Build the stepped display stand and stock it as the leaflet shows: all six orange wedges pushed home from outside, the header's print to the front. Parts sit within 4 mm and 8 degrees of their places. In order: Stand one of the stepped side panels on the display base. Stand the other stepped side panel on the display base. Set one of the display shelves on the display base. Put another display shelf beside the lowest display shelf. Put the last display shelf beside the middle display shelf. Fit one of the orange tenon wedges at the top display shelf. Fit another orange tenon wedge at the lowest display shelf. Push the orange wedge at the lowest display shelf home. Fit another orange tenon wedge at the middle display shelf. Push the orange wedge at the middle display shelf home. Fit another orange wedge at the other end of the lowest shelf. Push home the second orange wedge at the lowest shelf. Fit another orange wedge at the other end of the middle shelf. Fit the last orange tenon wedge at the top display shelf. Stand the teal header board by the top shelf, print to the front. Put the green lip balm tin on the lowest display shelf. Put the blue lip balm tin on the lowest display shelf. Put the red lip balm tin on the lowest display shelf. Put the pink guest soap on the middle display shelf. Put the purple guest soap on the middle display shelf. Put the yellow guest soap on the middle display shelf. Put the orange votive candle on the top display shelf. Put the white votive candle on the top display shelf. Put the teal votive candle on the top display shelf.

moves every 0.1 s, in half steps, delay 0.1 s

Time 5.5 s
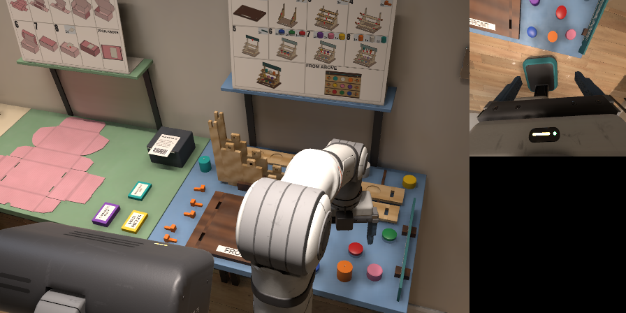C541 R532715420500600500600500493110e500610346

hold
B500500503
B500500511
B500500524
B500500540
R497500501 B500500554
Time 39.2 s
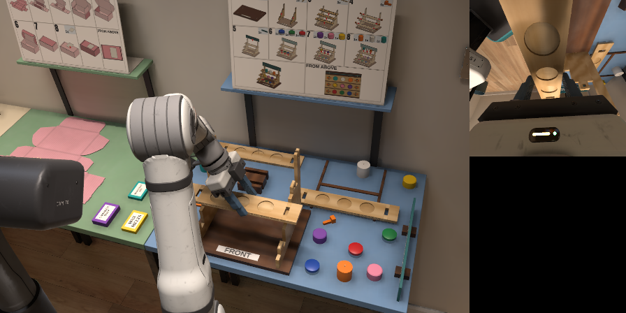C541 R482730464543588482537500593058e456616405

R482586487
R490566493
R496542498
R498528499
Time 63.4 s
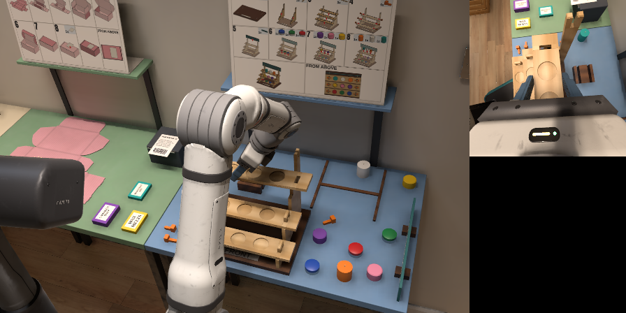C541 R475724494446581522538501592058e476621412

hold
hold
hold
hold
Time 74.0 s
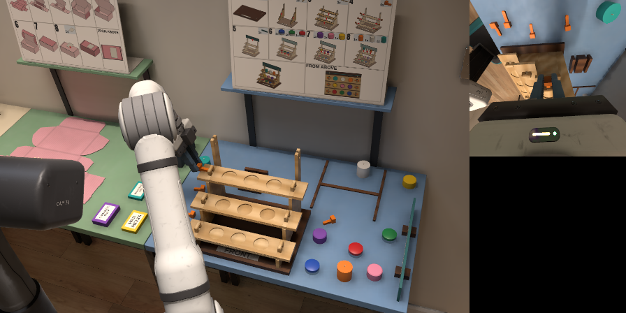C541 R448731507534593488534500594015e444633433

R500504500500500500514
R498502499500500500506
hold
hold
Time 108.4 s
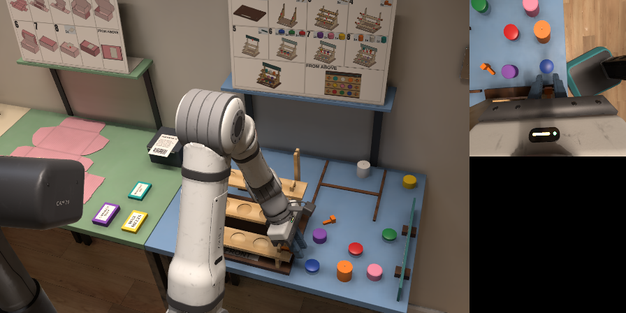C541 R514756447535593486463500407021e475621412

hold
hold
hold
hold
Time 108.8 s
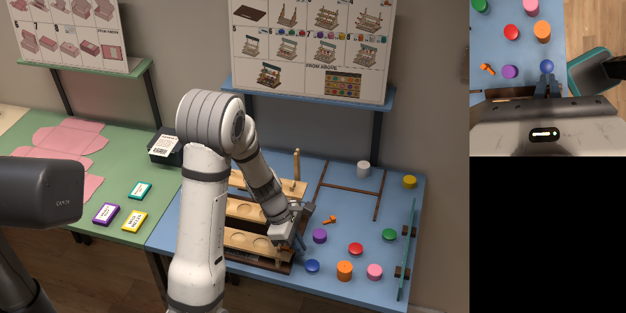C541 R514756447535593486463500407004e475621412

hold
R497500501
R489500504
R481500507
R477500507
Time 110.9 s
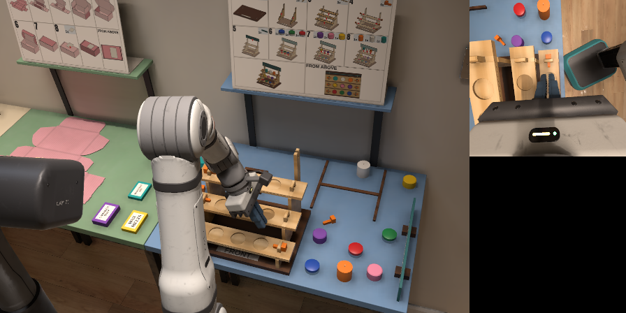C541 R488738458535593487464501407004e461615403

R399482548501498503500
R399492553501498503500
R400500555
R401506558
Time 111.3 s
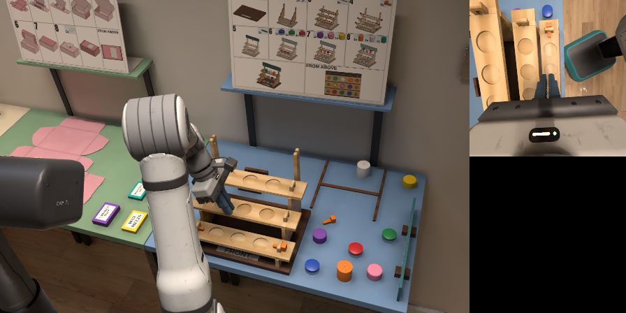C541 R468734467534593488466500406008e455616405

R403510563501500503500
R409514568
R420520573501498503500
R430526580
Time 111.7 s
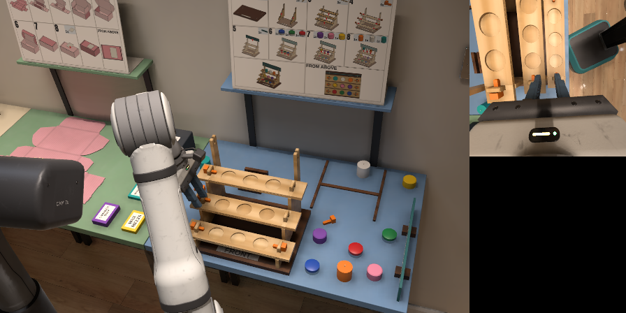C541 R449736480533594488466500406027e447621416

R447536590501496503500
R466546597502496505500
R490556599502494505500
R508560598504492506500
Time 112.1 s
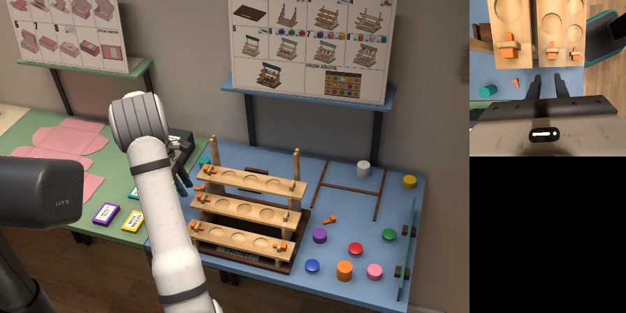C541 R439744498531594489468500405027e441632430

R523564594503492508500
R532564589504492511500
R536562580504490515500
R532556570507488519500
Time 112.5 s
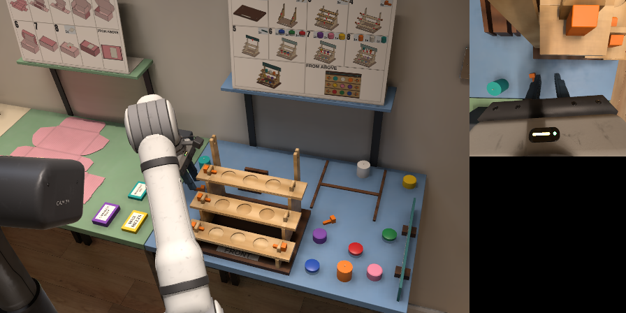C541 R443757517526596492473499404027e442645445

R522542548507490519500
R512526526506492516500
R505510509504496511500
hold
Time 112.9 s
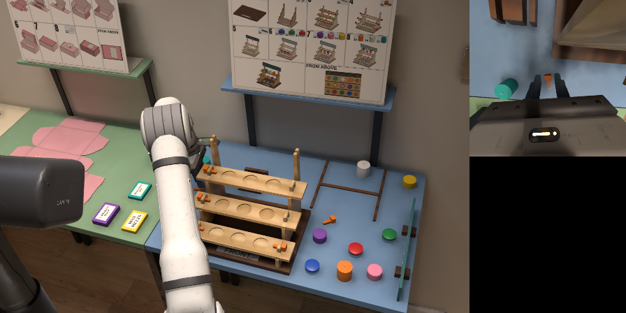C541 R447764525515599496480500402027e447653452

hold
hold
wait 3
R501518498
R501534498500498500500
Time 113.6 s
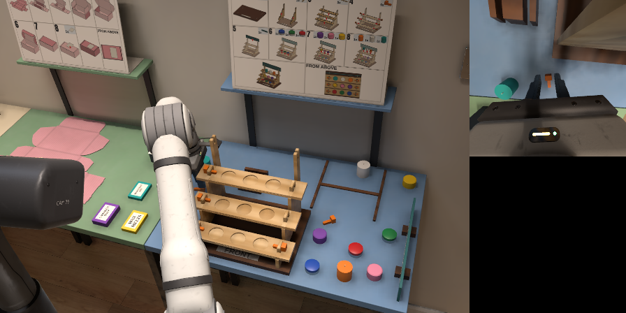C541 R447764525514599497480500402027e447652452

R501540498
R500530500
R499518497
R500508500
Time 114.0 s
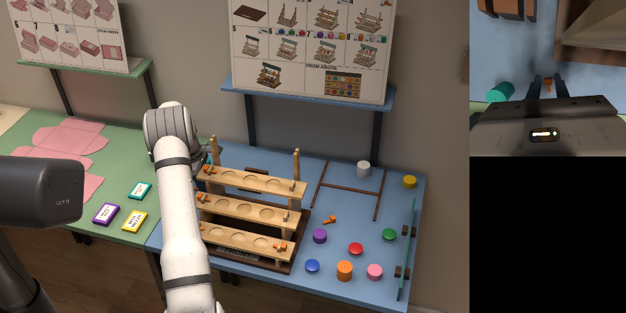C541 R447771525514599497481500402027e447656454

hold
R500498500500500500473
hold
hold
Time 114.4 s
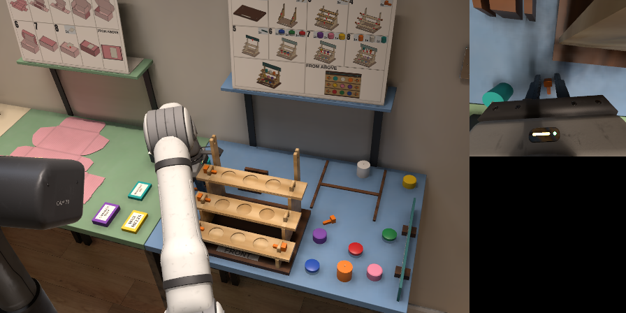C541 R447772525514599497481500402027e447656454

hold
hold
hold
R500498500
R500488500
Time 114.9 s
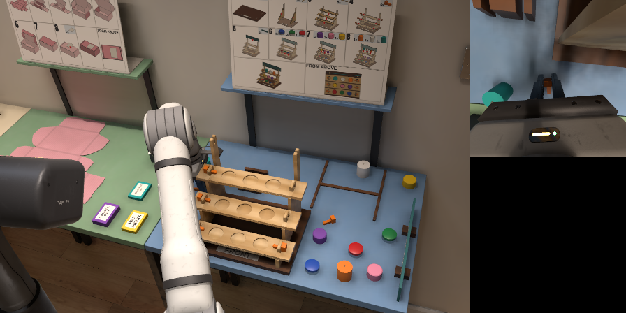C541 R447772525514599497481500402015e447656454

R500474500
R500462500
R500458500
R500466500
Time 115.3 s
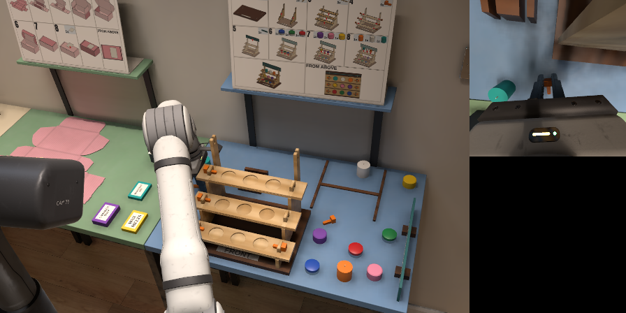C541 R447768525514599497481500402015e447654453

R500476500
hold
R500496500
hold
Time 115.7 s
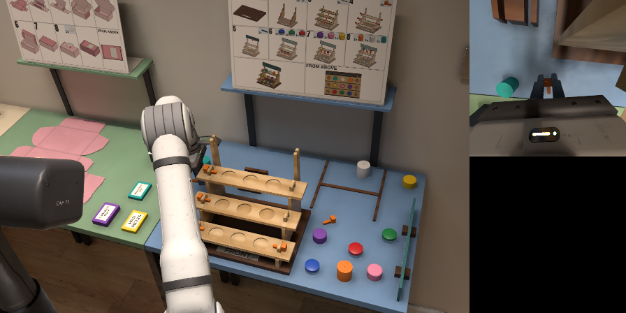C541 R447762525514599497481500402015e447652451

hold
R497480497502504501500
R497458492501506503500
R495428482501510503500
R493410472501512503500
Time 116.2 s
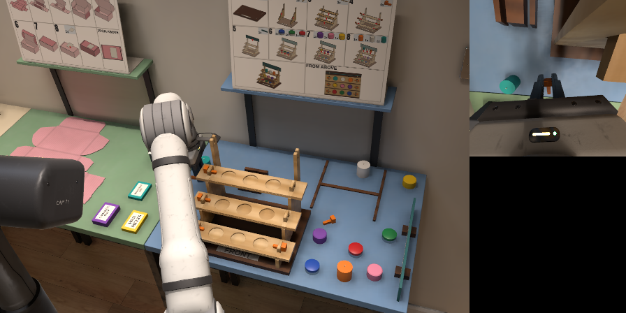C541 R446757524513599497478500402015e448649449

R493398464499512502500
R496398452499510502500
R506404443500508500500
R520412437500506500500
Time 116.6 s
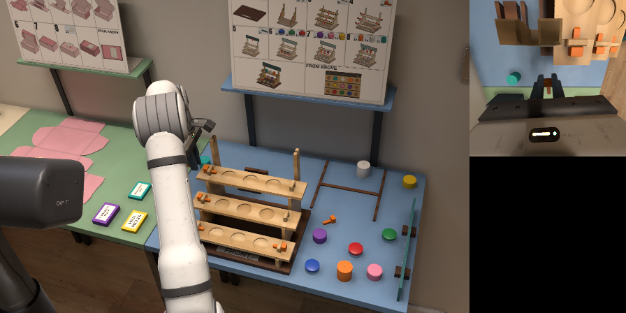C541 R445737516511599497470501404015e449637438

R540426428498506499500
R558444426
R573466423
R581482425498502499500
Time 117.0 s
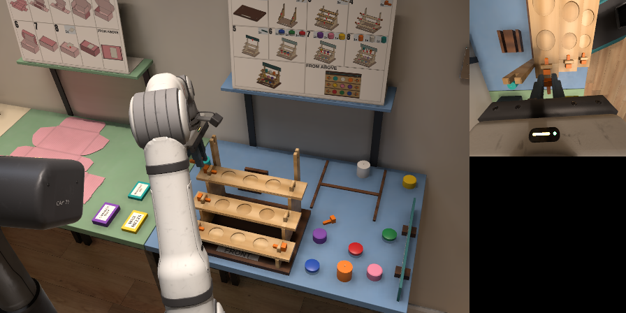C541 R454724502512599497468501405015e452625423

R586496427
R590502429
R589506431
R589508431
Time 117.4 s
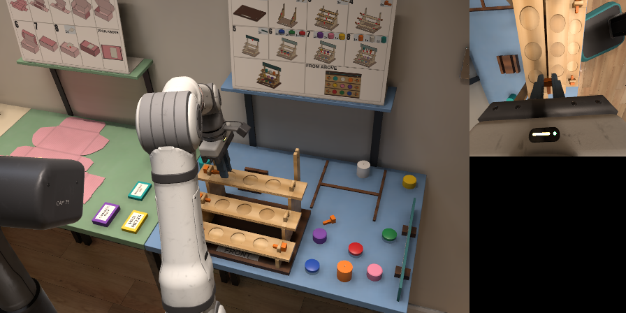C541 R472723487512599496467500406015e459618411

R589510431
R591514432
R591522436
R593528441499502497500
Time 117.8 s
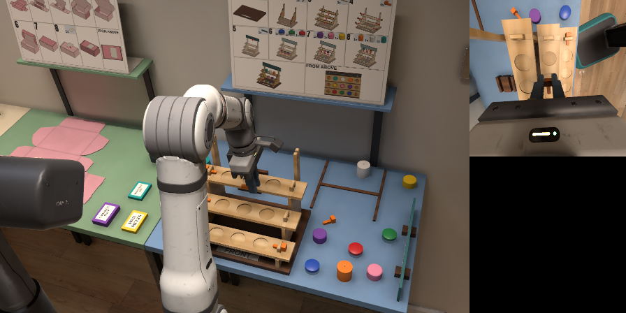C541 R490725474512599496467500406015e464615402

R595536451
R596544458499504497500
R587554469
R573558481499504497500
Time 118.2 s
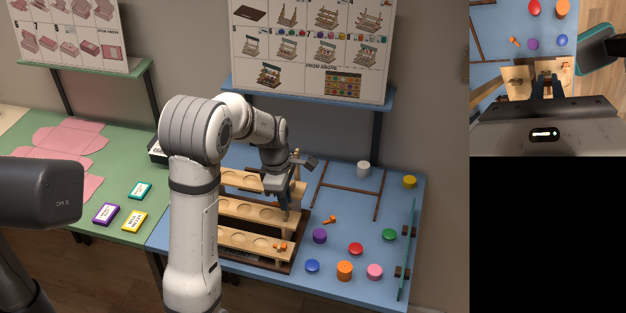C541 R509733464512599495465500406015e470616401

R546552490
R521542498499502497500
R504524500
hold
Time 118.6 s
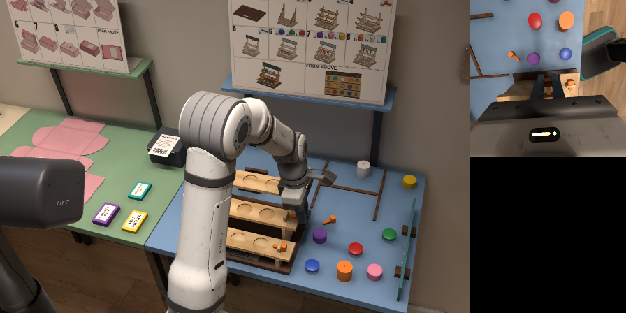C541 R517743462513599494463500407015e477619407

R500500500
hold
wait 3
R494500504502502501500
R489500506
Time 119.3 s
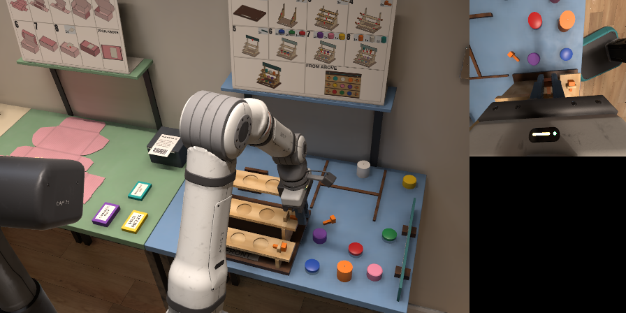C541 R517744462514599495463500407015e478620408

R489502504
R495504502
R498506499
R500504500500500500514
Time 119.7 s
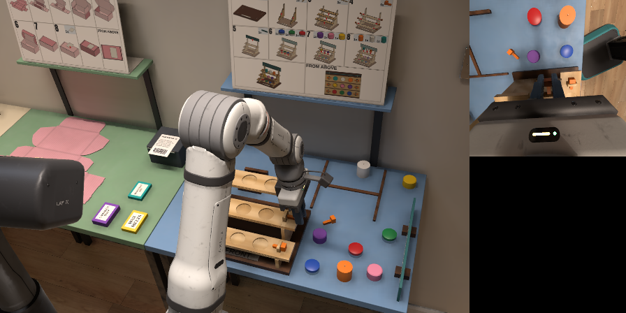C541 R515744463513599495462500407015e477620408

R500502500500500500506
hold
hold
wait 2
R508498497
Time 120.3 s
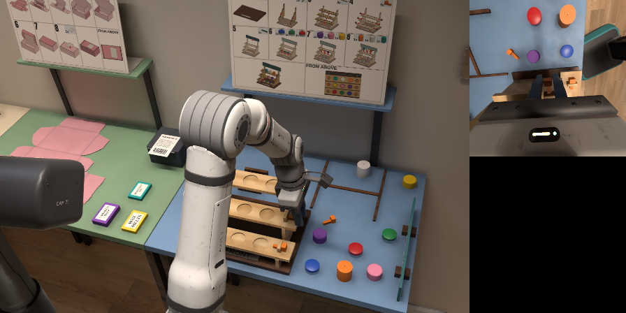C541 R515745463513599495462500407021e477620409

R514498493
R517498492
R514500493
R511500496
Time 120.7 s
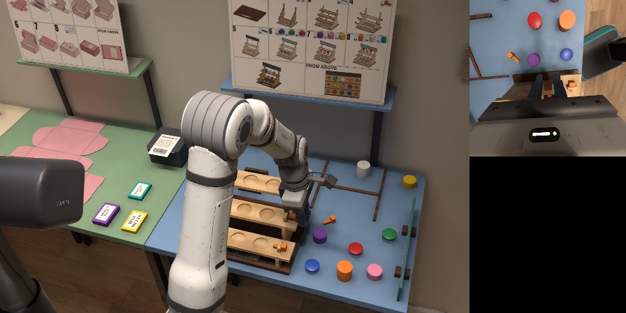C541 R518744462513599495462500407021e478620408

R505500498
hold
R498500499500500500486
R500500500
hold
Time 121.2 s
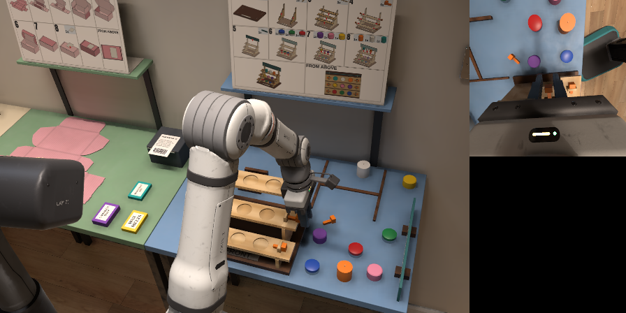C541 R518744461513599495462500407021e479620408

hold
hold
hold
R497498501
R489498504
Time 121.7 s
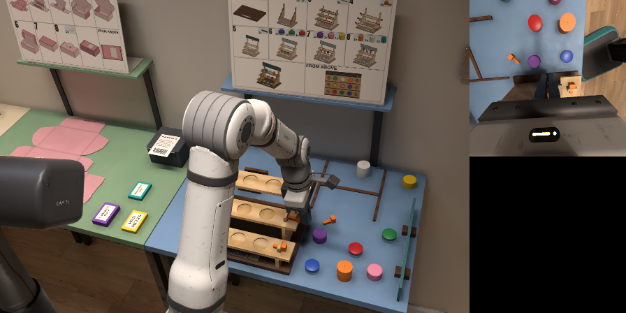C541 R519744462513599495462500407004e479620408

R481500507
R476500509
R476500509
R479500508
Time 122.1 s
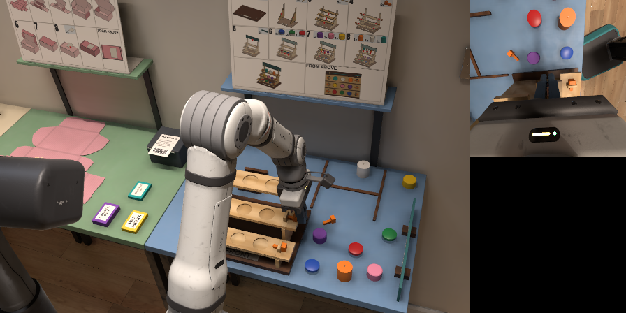C541 R516744463513599495462500407004e477620408

R483500508
R489500504
hold
R500500500
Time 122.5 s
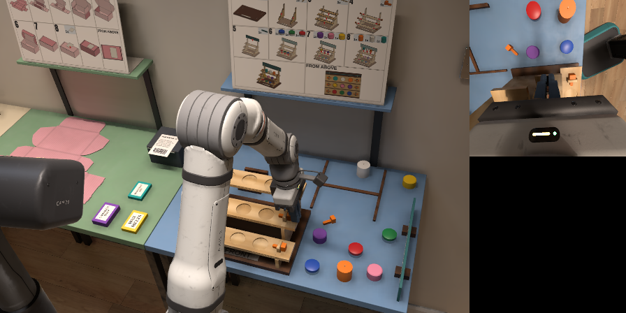C541 R512744464513599495462500407004e476620409

hold
hold
hold
R506484496
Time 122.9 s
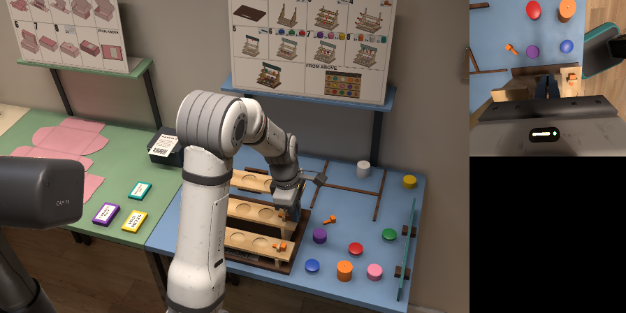C541 R512744464513599495462500407004e476620409

R513468495502498501500
R523466493504484506500
R533480495503468512500
R551500504503460517500
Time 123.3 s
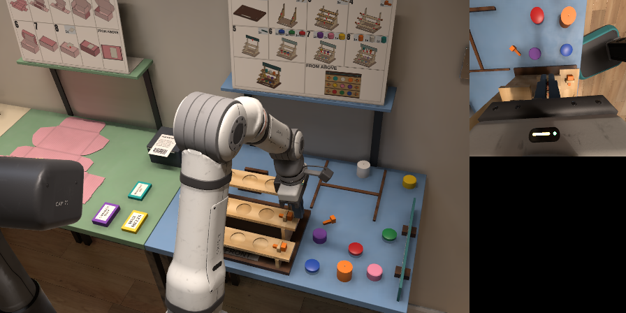C541 R515739463511599497469501405004e476618405

R565518517504460520500
R572536535503462523500
R571550552501464522523
R562562562499464522500
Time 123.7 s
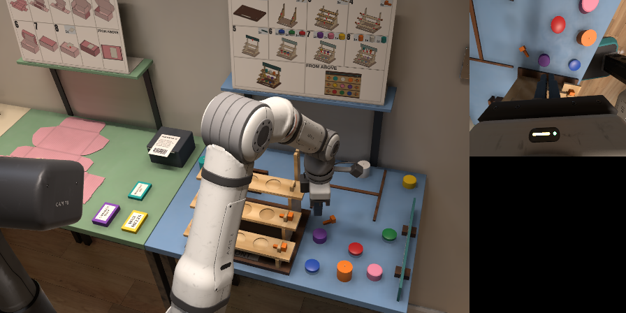C541 R528744468496600501496500400004e486623410

R552568564499466522500
R543570559500470520500
R536568552499474517500
R524552535498478514500
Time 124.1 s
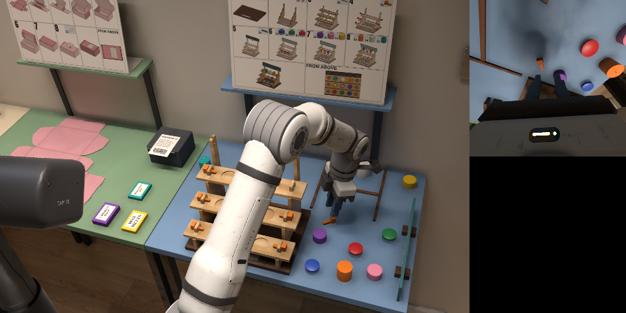C541 R538757480482598497518500402027e502639425

R512536521497482512500
R505516509499490506500
R501506503
hold
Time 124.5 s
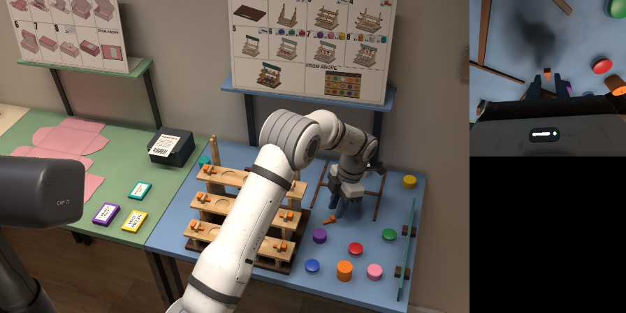C541 R541764484475597493528500404027e508650432

hold
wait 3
R500518500
R500534500
R499540502
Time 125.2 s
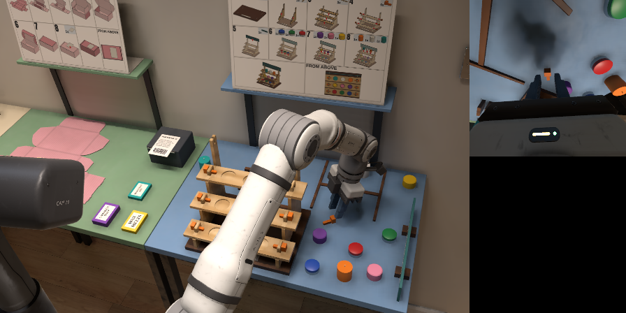C541 R541765484476597493528501404027e508651432

R499530502500498500500
R498518499
hold
hold
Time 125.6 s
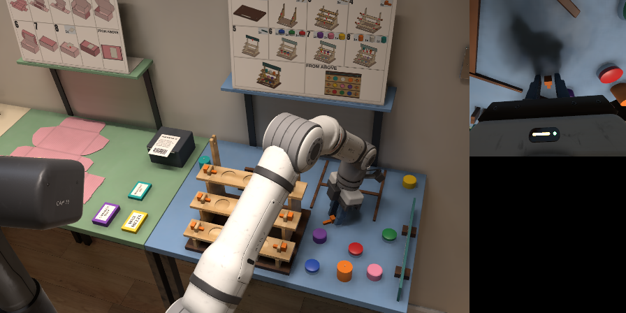C541 R541771484476597493529500404027e510654434

R500500500500500500473
hold
hold
hold
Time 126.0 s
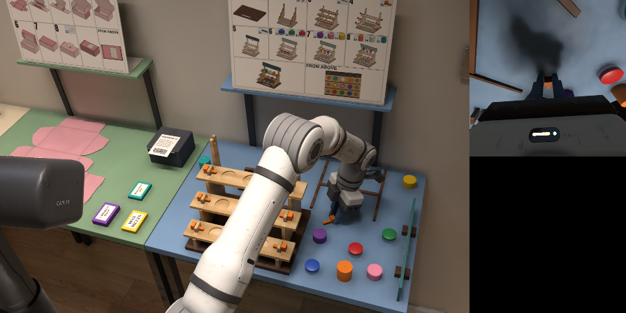C541 R541771484476597493529500404016e510654434

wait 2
R500496500
R500486500
R500474500
R500464500
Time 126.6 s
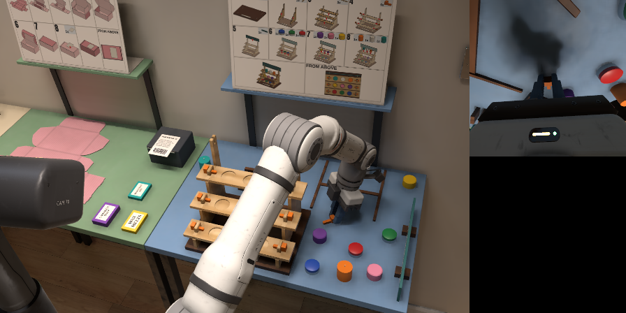C541 R541771484476597493529500404015e510654434

R500460500
R500466500
R500476500
R500488500
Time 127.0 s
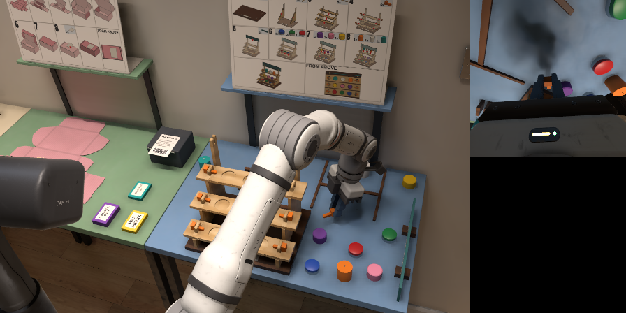C541 R541763484476597493529500404015e508650432

hold
hold
R498478499500508500500
R495454496500518500500
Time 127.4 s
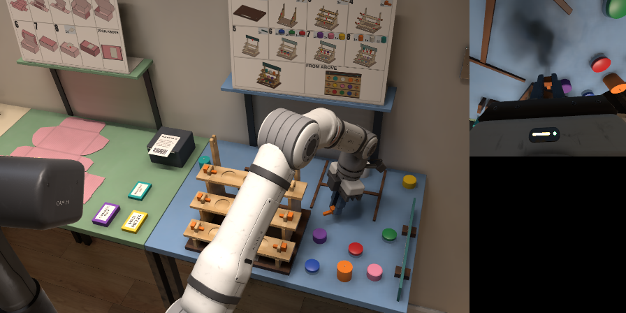C541 R541762484476597493529500404015e508649432

R490426489500526500500
R484412482500530500500
R475402478500534500500
R466402473500538500500
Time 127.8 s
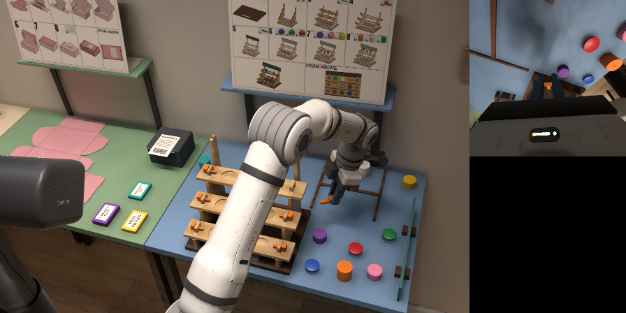C541 R538747482475597498511500401015e504641426

R455414473500540500500
R446430478499540502500
R443456485499538502500
R446480493499538502500
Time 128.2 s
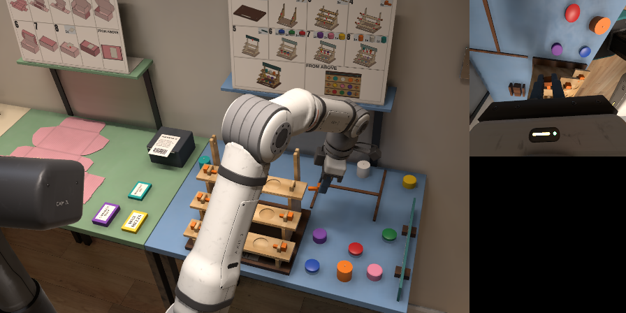C541 R529731477475597505483500401015e494628414

R461500499500532500500
R477508503500524500500
hold
hold
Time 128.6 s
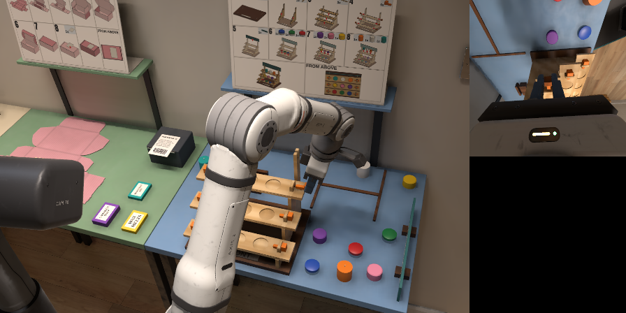C541 R522731477477597509463500407015e488623410

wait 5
R497500503500502500500
R494502504
R492504503
hold
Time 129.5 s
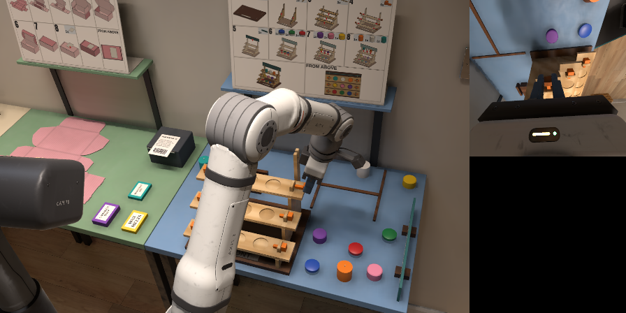C541 R521731477477597510462500407015e488623410

R500504500
R500504500500500500515
R500504500500500500506
hold
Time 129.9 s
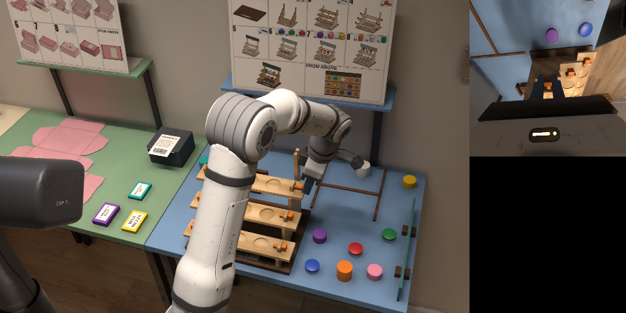C541 R521732477477597510462500407016e488623410

hold
hold
hold
R508498497
R517498492
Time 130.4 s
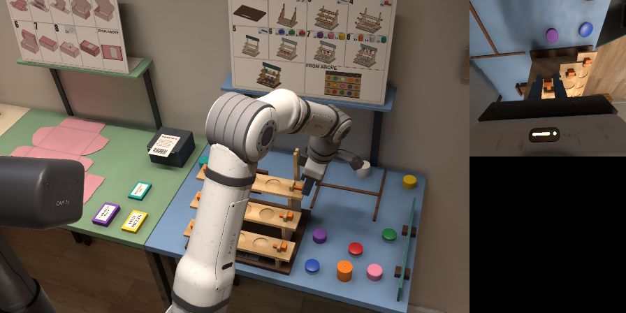C541 R520732477477597510462500407021e488624410

R519498491
R514500493
R508500497
hold
